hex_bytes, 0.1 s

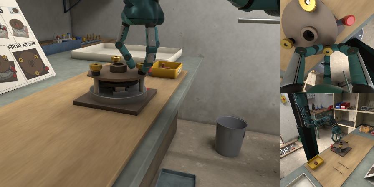R 6 123 566, 0 100 0, 99 0 -14, 30, tips 0 -23 152, 20 12 152, -20 12 153. Base. Camera 237, 1 34 94, 100 -2 0

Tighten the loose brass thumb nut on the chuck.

80080A802800800800DAD8008248027E67F380081A7F3800800800800
